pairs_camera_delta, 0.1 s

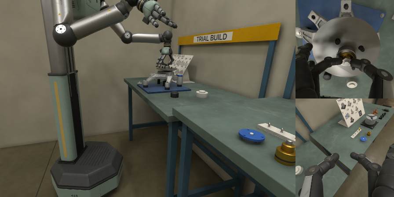R 101 -312 703, 73 64 -23, -48 24 -84, 25, tips 0 -22 145, 23 100 131, 0 21 147, -23 102 129. L 157 -275 1387, -1 96 27, 90 -11 43, 15, tips 0 20 129, 23 -79 144, 0 -12 131, -23 -81 144. Base. Camera 1088, 1 -96 -28

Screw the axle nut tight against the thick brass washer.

R: position x=+0 y=+0 z=+0 rotation rx=+0.0 ry=+0.0 rz=+0.1 grip=-1 thumb thumb_x=+0 thumb_y=-1 thumb_z=+0 index index_x=+0 index_y=+3 index_z=-2 middle middle_x=+0 middle_y=+0 middle_z=+0 ring ring_x=+0 ring_y=+0 ring_z=+0 | L: position x=+0 y=+1 z=+0 rotation rx=+0.0 ry=+3.3 rz=+1.0 grip=-15 thumb thumb_x=+0 thumb_y=-17 thumb_z=-10 index index_x=+0 index_y=-1 index_z=+0 middle middle_x=+0 middle_y=+28 middle_z=-21 ring ring_x=+0 ring_y=+0 ring_z=+0 | base forward=+0 left=+0 turn_left=+0.0
